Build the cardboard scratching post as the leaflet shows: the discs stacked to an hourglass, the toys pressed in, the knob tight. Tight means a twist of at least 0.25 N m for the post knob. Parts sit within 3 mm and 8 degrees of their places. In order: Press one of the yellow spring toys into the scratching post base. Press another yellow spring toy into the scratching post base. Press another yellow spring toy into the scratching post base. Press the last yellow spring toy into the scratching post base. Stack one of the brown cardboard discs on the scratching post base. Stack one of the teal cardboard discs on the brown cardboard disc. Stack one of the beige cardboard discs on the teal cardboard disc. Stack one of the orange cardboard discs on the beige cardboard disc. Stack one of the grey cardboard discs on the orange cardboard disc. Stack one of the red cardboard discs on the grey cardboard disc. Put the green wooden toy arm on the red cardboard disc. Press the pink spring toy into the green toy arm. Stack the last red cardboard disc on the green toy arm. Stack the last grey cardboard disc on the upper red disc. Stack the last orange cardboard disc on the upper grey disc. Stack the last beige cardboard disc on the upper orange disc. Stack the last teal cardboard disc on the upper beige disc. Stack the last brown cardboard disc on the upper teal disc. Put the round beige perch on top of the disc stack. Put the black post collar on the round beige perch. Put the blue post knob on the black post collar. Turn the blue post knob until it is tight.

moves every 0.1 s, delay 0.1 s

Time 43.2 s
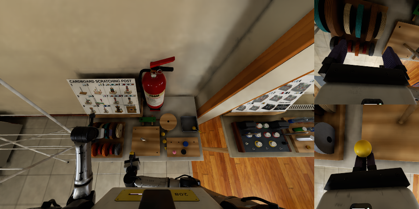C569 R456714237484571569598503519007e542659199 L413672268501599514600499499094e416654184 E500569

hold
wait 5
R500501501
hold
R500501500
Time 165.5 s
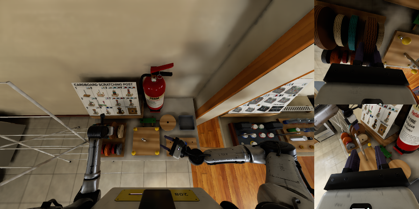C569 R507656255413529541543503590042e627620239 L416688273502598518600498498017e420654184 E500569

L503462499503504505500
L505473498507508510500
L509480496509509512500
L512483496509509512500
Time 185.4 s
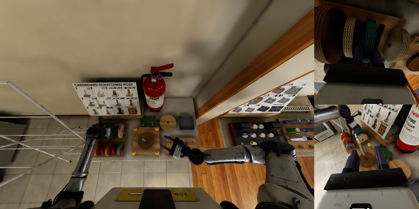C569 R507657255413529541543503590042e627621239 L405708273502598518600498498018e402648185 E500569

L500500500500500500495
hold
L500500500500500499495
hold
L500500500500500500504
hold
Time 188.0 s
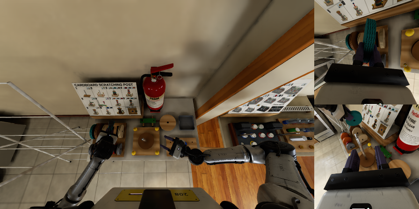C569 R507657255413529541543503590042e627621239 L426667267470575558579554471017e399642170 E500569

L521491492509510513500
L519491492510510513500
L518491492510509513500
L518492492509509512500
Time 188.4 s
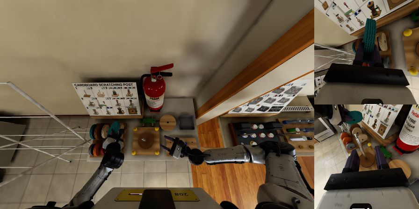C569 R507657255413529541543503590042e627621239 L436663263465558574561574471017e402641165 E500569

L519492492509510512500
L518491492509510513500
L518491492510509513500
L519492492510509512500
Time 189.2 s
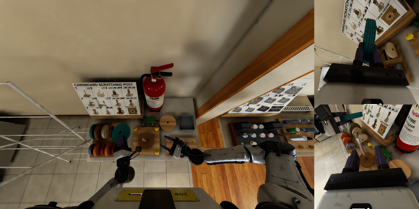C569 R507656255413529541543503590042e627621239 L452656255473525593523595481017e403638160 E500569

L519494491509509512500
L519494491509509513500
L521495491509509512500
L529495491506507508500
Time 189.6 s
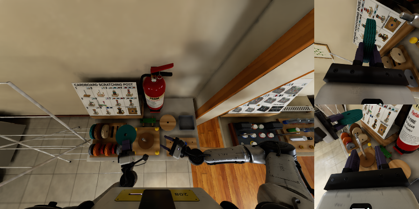C569 R507656255413529541543503590042e627621239 L461654251485506599501600494017e402639161 E500569

L536496491503503504500
L541503492
L539509495
L524511498
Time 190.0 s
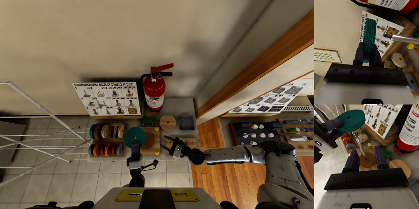C569 R507656255413529541543503590042e627621239 L476654248487503599497600497017e415644160 E500569

L508509500500501500500
L500506500
hold
L500500500
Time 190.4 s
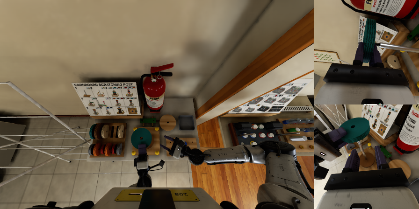C569 R506656255413529541543503590042e627621239 L480657247488503599497600497017e417645161 E500569

hold
hold
hold
hold
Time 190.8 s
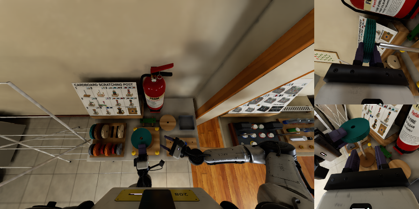C569 R507656255413529541543503590042e627621239 L480657247488503599497600497017e417645161 E500569

L500502499
L500504499
L500505499
L501504499
L501505499
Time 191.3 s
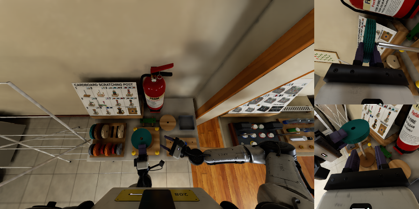C569 R507656255413529541543503590042e627621239 L480659247488503599497600497017e417645161 E500569

L500506500
L500506500
L500505500
L500505500
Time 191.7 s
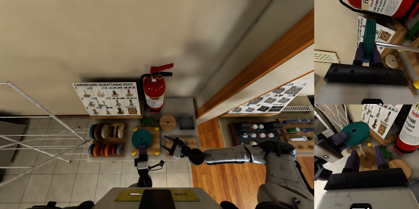C569 R507656255413529541543503590042e627621239 L480661247488503599497600497017e417645161 E500569

L500505500
L500505500
L500506500
L500506500
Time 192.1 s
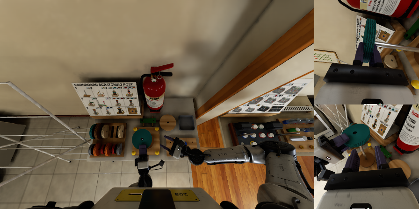C569 R507656255413529541543503590042e627621239 L480663247488503599497600497017e417645162 E500569

L500505500
L500505500
L500506500
L500506500
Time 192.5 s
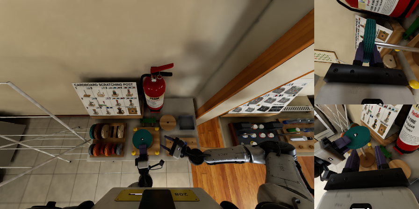C569 R507656255413529541543503590042e627621239 L480666247488503599497600497017e417646163 E500569

L500505500
L500505500
L500505500
L500503500
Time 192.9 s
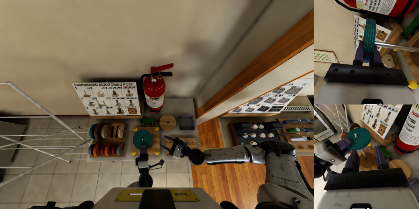C569 R507656255413529541543503590042e627621239 L480668247488503599497600497017e418646163 E500569

hold
hold
L500504500
L500512500
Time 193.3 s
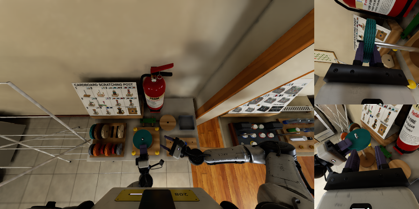C569 R507656255413529541543503590042e627621239 L480669247488503599497600497017e418646163 E500569

L500517500
L500518501
L500518501
L500518500
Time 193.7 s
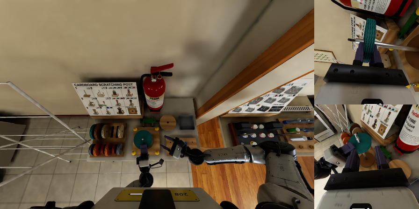C569 R507656255413529541543503590042e627621239 L480677247488502599497600497017e419648166 E500569

L500518500
L500518500
L500518500
L501518500
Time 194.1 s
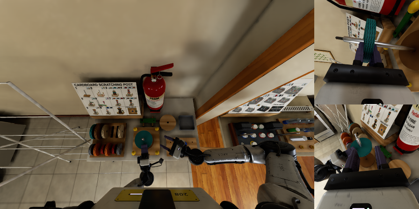C569 R507656255413529541543503590042e627621239 L480685247488502599497600497017e421649168 E500569

L500518500
L500518500
L500518500
L501518500
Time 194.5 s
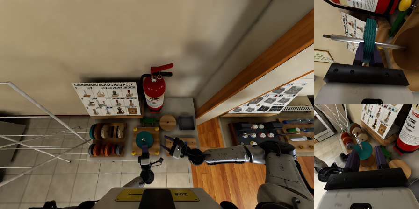C569 R507656255413529541543503590042e627621239 L480694247488502599497600497017e423651171 E500569

L500517501
L500517501
L500518500
L501518500
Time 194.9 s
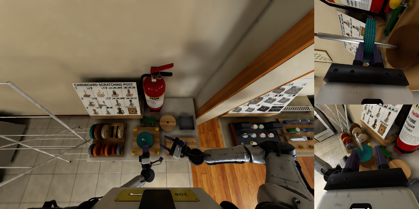C569 R507656255413529541543503590042e627621239 L480700247488502599497600497017e426653174 E500569

L500518500
L500518500
L500518500500500500500
L501518500
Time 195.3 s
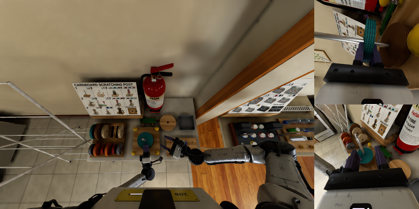C569 R507656255413529541543503590042e627621239 L480708247488502599497600497017e430655178 E500569

L500514500
hold
hold
L500500500
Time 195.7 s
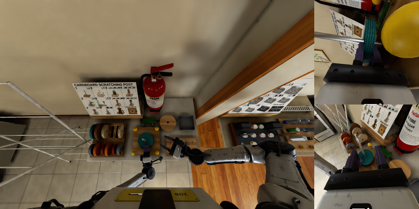C569 R507656255413529541543503590042e627621239 L480712247488502599497600497017e432655179 E500569

hold
L500500500500500500539
hold
hold
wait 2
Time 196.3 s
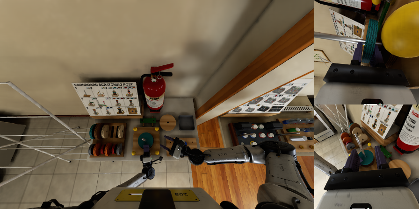C569 R507656255413529541543503590042e627621239 L480712247488502599497600497032e432655179 E500569

hold
hold
hold
L501500497
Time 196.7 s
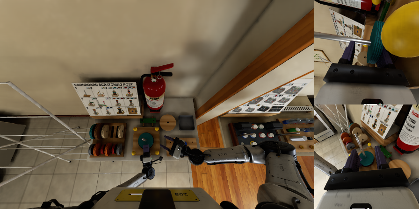C569 R507656255413529541543503590042e627621239 L480712247488502599497600497056e432655179 E500569

L501500491
L502500485
L502500483
L503499483
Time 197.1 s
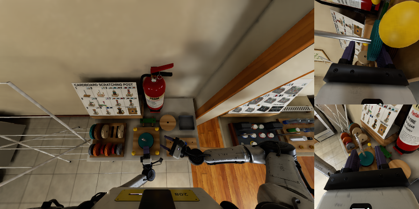C569 R507656255413529541543503590042e627621239 L481712243488502599497600497056e432655177 E500569

L502499484
L501500488
L500500494
hold
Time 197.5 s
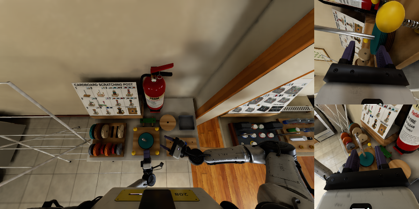C569 R507656255413529541543503590042e627621239 L481711237488502599497600497056e433654174 E500569

hold
hold
L496485499498498497495
L492470498496495494500
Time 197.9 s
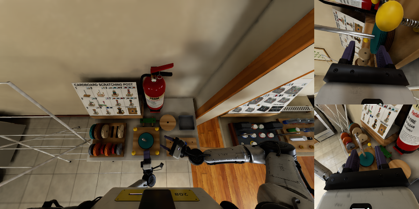C569 R507656255413529541543503590042e627621239 L481709237487504599499600496056e431653173 E500569

L488466497493493491495
L486471499491492488500
L484475502491490487495
L483479504491490487500
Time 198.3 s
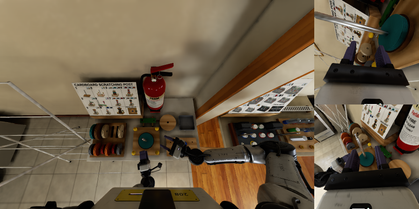C569 R507656255413529541543503590042e627621239 L475696237477519595516598485051e423647163 E500569

L482483505491490487495
L481485506491490487504
L481486507491490488504
L481488508491491488500
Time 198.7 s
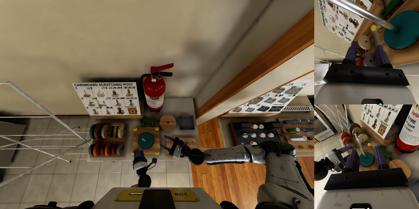C569 R507656255413529541543503590042e627621239 L467689239468537587537590476046e420643157 E500569

L481490509491491487500
L480490509491490487500
L481491509491490487495
L482493510491490487500
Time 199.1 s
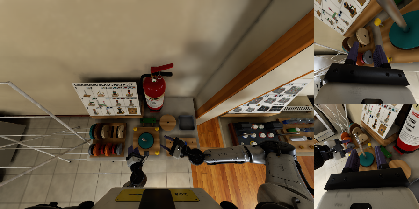C569 R507656255413529541543503590042e627621239 L459684243466555576557576471035e418641154 E500569

L482494510491490487495
L483495510490491487500
L482496511490491488500
L482497512491490488500
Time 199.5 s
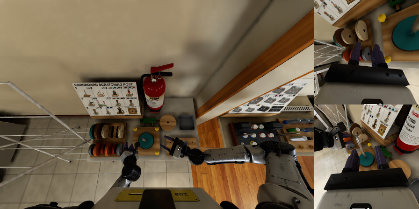C569 R507656255413529541543503590042e627621239 L451682248468571563575559471030e417642156 E500569

L483498513491490487500e494505514
L484499513490490487500
L483500513490491487500
L484500512491491487500
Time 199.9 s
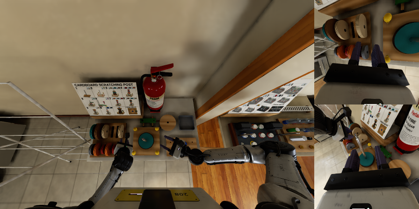C569 R507657255413529541543503590042e627621239 L443682254475585547589540475030e414645162 E500569

L485501512491490487500
L485503513490490487500
L486505513490490487500
L486506513490491488500
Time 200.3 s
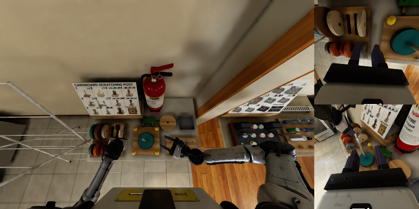C569 R507657255413529541543503590042e627621239 L436683260487594532597518485030e413648169 E500569

L487508513491491487500
L487511515491491488500
L485517516493493491500
L484524517496496495500
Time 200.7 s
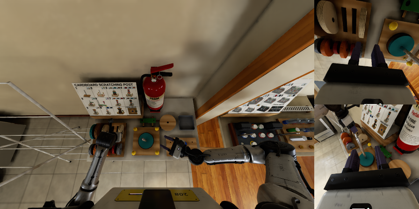C569 R507657255413529541543503590042e627621239 L430688266500598519600500496030e413651178 E500569

L486533515498498498500
L490536513
L496524508
L499508502
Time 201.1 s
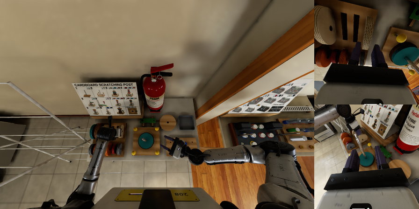C569 R507657255413529541543503590042e627621239 L426701271502598517600498498030e413652183 E500569

hold
hold
hold
L501506501
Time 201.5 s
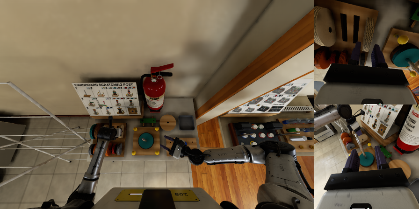C569 R507657255413529541543503590042e627621239 L426701271502598518600499498030e413652183 E500569

L501512501500500499500
L502515502
L501515502
L501515503
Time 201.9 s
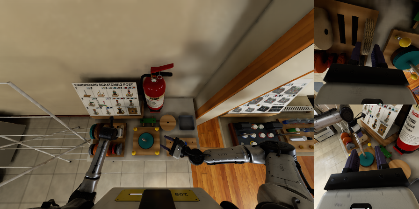C569 R507657255413529541543503590042e627621239 L426708272503598517600498498030e415653184 E500569

L501514503
L500509502
L500503500
hold
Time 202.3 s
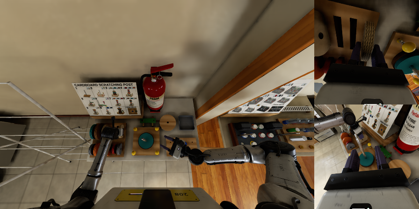C569 R507657255413529541543503590042e627621239 L426711273503598518600498498030e415653185 E500569

hold
L500500500500500500495
hold
L500500500500500500495
hold
L500500500500500500495
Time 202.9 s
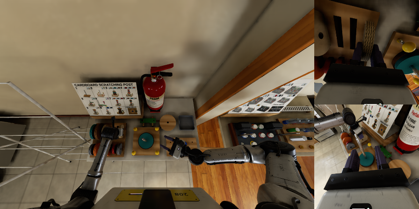C569 R507657255413529541543503590042e627621239 L426711273503598517600498498025e415653185 E500569

hold
hold
hold
L500500500500500500495
hold
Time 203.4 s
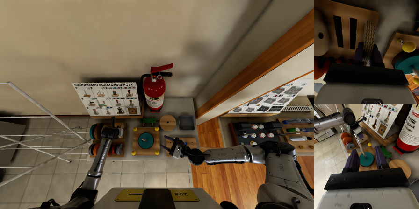C569 R507657255413529541543503590042e627621239 L426711273503598517600498498018e415653185 E500569

L500500500500500500495
hold
L500500500500500500495
L500500500500500500504
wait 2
L500494500
L501487500
L501477501
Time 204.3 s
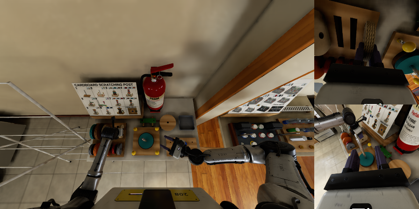C569 R507657255413529541543503590042e627621239 L426709273502598518600498498017e415653185 E500569

L501470502
L500467501
L500468500500500501500
L502472498503503505500
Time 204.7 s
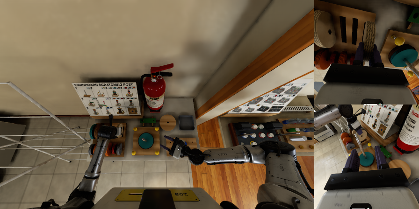C569 R507657255413529541543503590042e627621239 L427695273502598518600498498017e413652185 E500569

L504475498507507510500
L506478496509510512500
L508480496509510513500
L509482496509509513500
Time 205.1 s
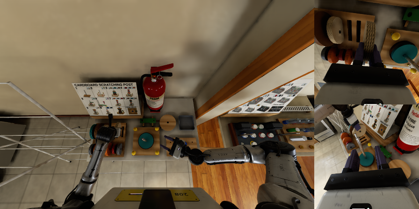C569 R507657255413529541543503590042e627621239 L429686272491596528598513488017e410651181 E500569

L510483497509509512500
L511484497509510512500
L511485496510510513500
L511486495510509513500
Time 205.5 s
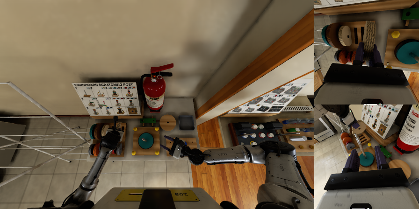C569 R507657255413529541543503590042e627621239 L433678270478588542591534477017e409649177 E500569

L511486494509509512500
L511486494509509512500
L510487495509510513500
L511488494509510513500
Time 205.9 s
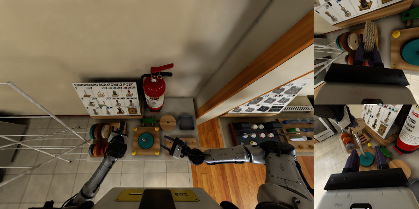C569 R507657255413529541543503590042e627621239 L438672267470576558580553472017e408647174 E500569

L511488494509509512500
L512488494509509512500
L512488493510509513500
L512489492510509513500
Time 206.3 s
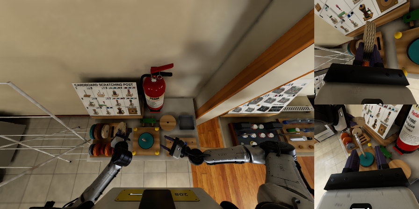C569 R507657255413529541543503590042e627621239 L444667265466561571564571470017e407645170 E500569

L512489492509510512500
L512489493509510512500
L512489492509509512500
L512489492509509513500
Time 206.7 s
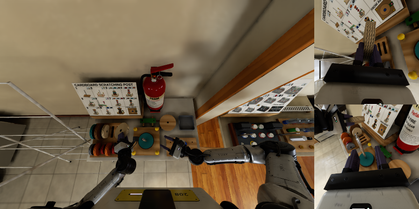C569 R507657255413529541543503590042e627621239 L449663261467544583545585473017e405643167 E500569

L513490492509509513500
L513490493510510512500
L514490492510510512500e491497502
L514491492509509513500
